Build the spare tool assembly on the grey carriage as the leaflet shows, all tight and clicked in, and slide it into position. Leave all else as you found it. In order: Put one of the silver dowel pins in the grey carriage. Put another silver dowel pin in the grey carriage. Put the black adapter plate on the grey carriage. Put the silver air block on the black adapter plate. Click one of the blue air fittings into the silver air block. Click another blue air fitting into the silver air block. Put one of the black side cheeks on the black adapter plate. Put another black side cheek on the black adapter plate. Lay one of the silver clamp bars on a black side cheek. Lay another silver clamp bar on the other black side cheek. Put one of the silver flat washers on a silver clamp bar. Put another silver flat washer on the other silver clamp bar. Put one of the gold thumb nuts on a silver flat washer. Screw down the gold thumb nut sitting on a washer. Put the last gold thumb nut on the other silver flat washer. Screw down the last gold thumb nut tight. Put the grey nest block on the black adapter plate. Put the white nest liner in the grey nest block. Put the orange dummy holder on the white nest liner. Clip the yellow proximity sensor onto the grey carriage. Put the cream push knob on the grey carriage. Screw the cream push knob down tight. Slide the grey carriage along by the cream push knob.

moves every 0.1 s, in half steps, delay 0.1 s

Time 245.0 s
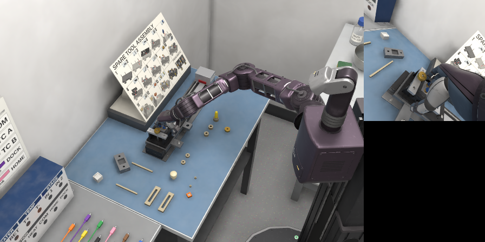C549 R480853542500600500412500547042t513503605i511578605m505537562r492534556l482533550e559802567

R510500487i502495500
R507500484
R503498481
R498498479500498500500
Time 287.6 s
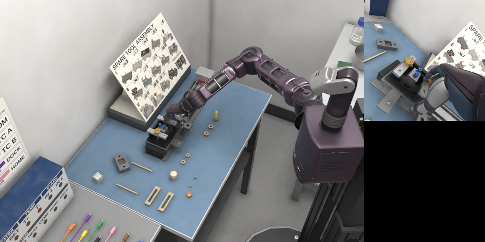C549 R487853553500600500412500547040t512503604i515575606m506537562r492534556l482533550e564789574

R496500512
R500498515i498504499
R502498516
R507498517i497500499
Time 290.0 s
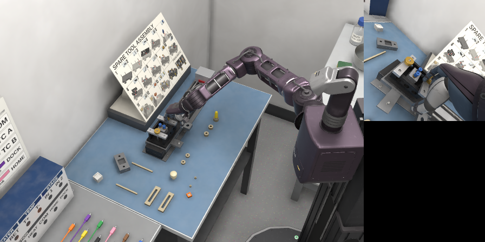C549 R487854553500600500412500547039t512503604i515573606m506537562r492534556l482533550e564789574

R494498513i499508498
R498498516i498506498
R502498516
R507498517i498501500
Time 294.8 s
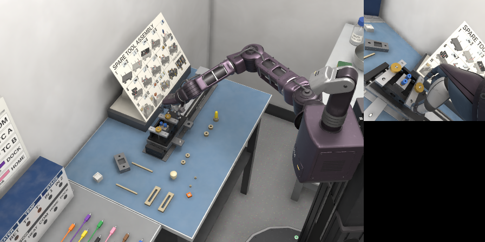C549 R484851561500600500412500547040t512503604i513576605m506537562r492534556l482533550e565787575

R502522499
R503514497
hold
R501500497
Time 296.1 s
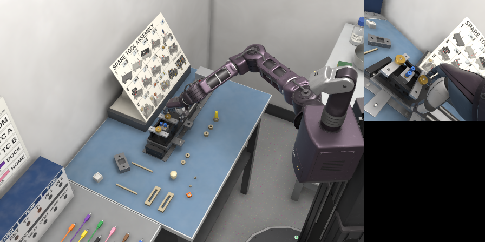C549 R488853561500600500412500547044t512503604i513582604m506537562r492534556l482533550e569788576

R521498498i499490502
R519498493i499488502
R512498487i501489501
R508498482i502490501
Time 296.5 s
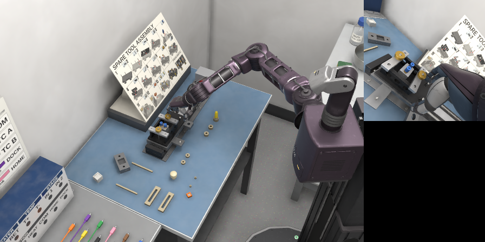C549 R492853560500600500412500547039t512503604i511573605m506537562r492534556l482533550e571787577

R503498481
R498500479
R496500480i502501500
R502500478i502503500
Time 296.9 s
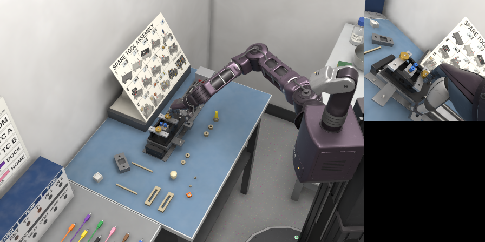C549 R492853557500600500412500547036t512503604i512568606m506537562r492534556l482533550e570788577

R507500475i502505500e496492500
R508498482i500505500e498492501
Ri499505500
R504498499
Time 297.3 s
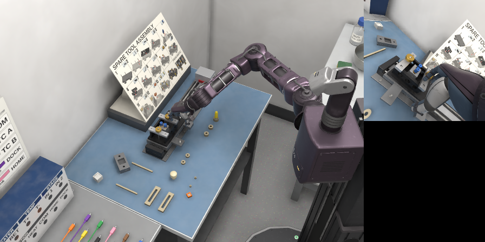C549 R493853554500600500412500547040t512503604i513575606m506537562r492534556l482533550e569787577

hold
hold
hold
R501488497t500506500i500496499
R497476499t500512500i500490499
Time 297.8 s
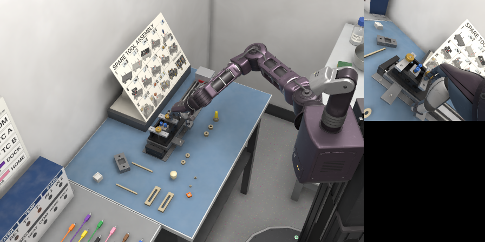C549 R493852554500600500412500547039t512504604i513575606m506537562r492534556l482533550e569787577

R477478513i500490500
R455490529t500503500i500497500
R441498536t500506500i500494500m500500498r500500498l500500498
R443502536t500502500i500497500m500500501r499500500l500499500
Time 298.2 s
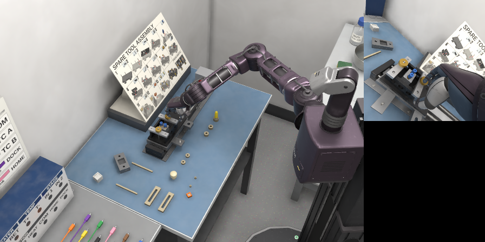C549 R486850559500600500412501547025t512514605i513566605m506537562r492533555l482533550e566787575

R466512522i500495500m499500500l500499500
R488524509501494502500i500499500m499500501r500500501l500500501
R502520499501462502500
R504508499500428500500i500501500
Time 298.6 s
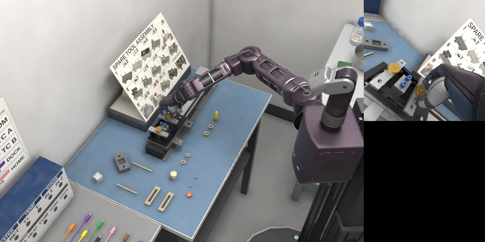C549 R481853562501600500408501538021t512516605i513562605m505537562r492533555l482533550e564788574

R504500499500414500500
R502498499500418500500
R500496500500424500500
R499496498501426502500
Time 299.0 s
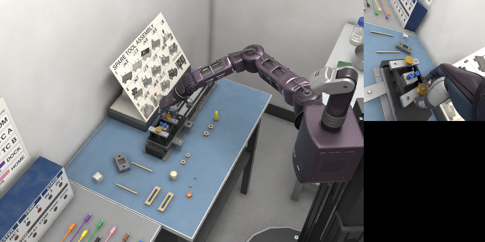C549 R481854562502600500401502483021t512516605i513563605m505537562r492533555l482533550e566788575

R501498497501424502500
R501498497500418500500
R501498497497408499500
R500498494498426501500
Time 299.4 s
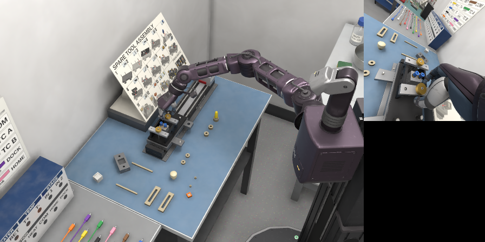C549 R481853563501600501425501433021t512516605i513563605m505537562r492533555l482533550e559793570

R501498493499460503500
hold
hold
hold
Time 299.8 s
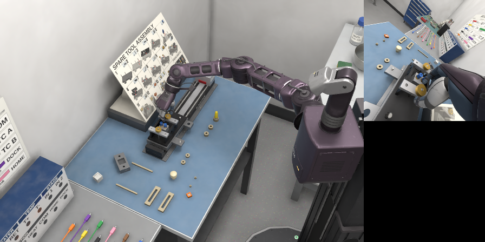C549 R481853562500600500438500421021t512516605i513563605m505537562r492533555l482533550e556794567

hold
hold
Rt500507500i499493500
Rt500512500i500488500
Rt500512500i500488500
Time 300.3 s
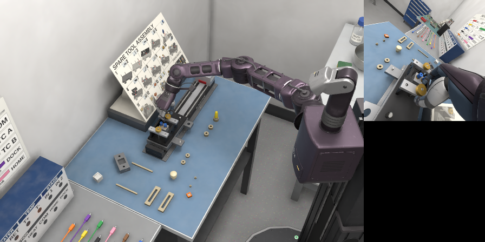C549 R481853562500600500438500421013t512521605i512558606m505536562r492533555l482533550e556794567

R503498497500502500500t501505499i501495499
R503500497500514500500t501515495i502486495m500500498r500501498l500500498
R503500497500528500500t503527488i504475488m501500497r500500497
R504498499500538500500t505533484i506470484l501500498
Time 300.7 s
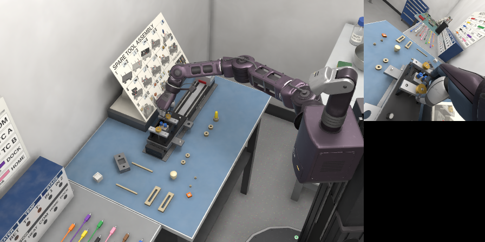C549 R481854562500600500429500430008t511524604i515554605m505537560r492534553l482533548e558794569

R503498497500540500500m500500497r500500498l501501498
R503498497500540500500t507533484i504469483m500500497r500500498
R501496497500540500500r500500498l500500498
R502498499500540500500t511533484m500500497r500500498l500500498
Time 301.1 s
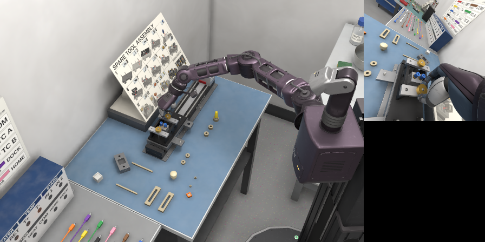C549 R481854562501600500412501452008t508525604i513553605m505537557r492534551l482533546e563792573

R502498499501540502500
R502498499501540502500t512534483i506470484m500500498r500500498l500500498
R502498499500540500500
R502498499500540500500m500501498r500501498l500501498e504484505
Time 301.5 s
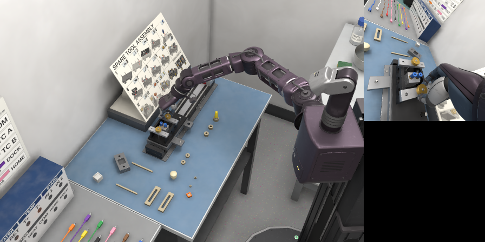C549 R481854562500600500403500474008t508525604i513553605m505537554r492534549l482533544e566789575

R501498497500540500500
R501498497500532500500
R503498497500522500500
R502496499500516500500t513534483r499501499
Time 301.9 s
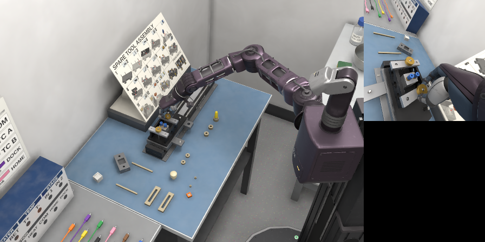C549 R481854562500600500400500495008t508525604i513553605m505538553r492535548l482535543e566787575

R502498499500514500500
R502498499500514500500
R503496497500514500500
R501498497500500500500
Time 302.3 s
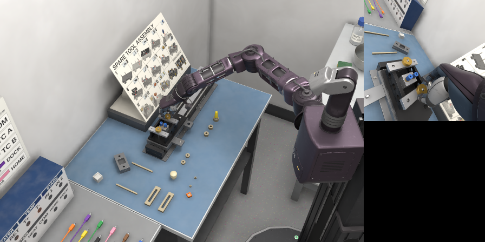C549 R481854562500600500400500505008t508525604i513553605m505538553r491535547l482535543e566788575

Rt514534483i506470485r500501499
hold
hold
hold
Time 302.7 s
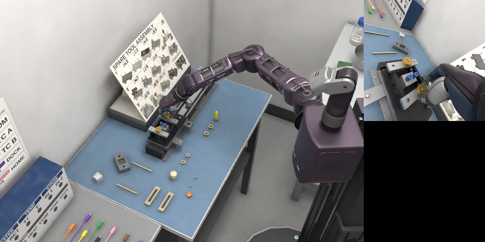C549 R481854562500600500400500502008t509525604i513553605m505538553r491536547l482535543e566788575

R504496499501510502500
R504496499501522502500t514534482
R503496497500528500500
R501496497500530500500
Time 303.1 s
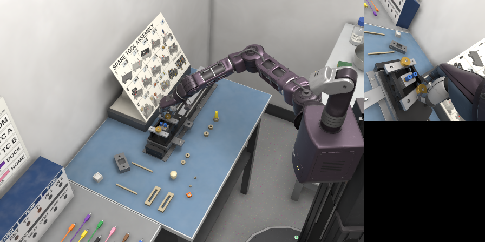C549 R481854562500600500401500513008t511525604i513554605m505538553r491536547l482535543e566788575

R500496496500528500500
R500496496500528500500
R500496496500528500500
R500496496501528502500
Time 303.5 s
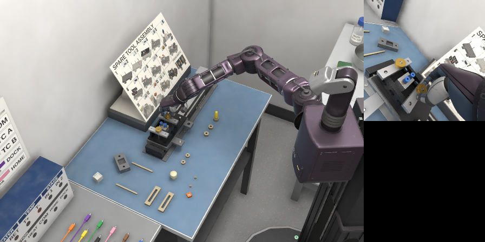C549 R481854562500600500405500531008t511525604i513554605m505538553r491536547l482535543e565789574

R500496496501518502500
R500496496500508500500
R501498497500500500500
hold
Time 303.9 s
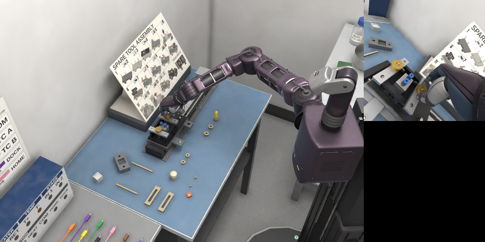C549 R481854562499600500407499538008t511525604i513554605m505538553r491536547l482535543e564789574

hold
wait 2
Rt513531486i506472487
Rt507515496i502487496
Rt500499500i500501500
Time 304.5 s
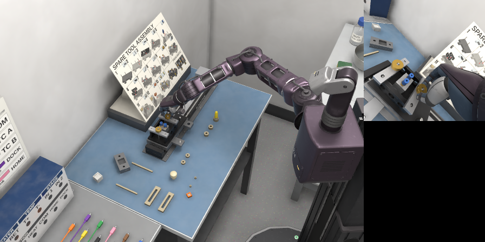C549 R481854562499600500407499538009t511524604i513554605m505538553r491536547l482535543e565789574

Rt500498500i500503500
Rt501496500i500504500
Rt502491500i500509500m500499503r500500501l500499502
Rt502492500m500500505r500498505l500499505
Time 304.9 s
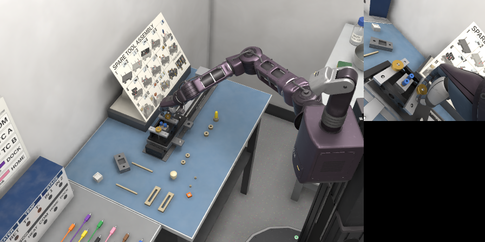C549 R481853562499600500407499538016t511519604i513559605m505537553r491536547l482534543e564789574

Rt501496500i500503500m500500506r500499504l500500504
Rm500500505r500499506l500500502
Rm500500504l500500501
Rm500499503r500499504l500500501
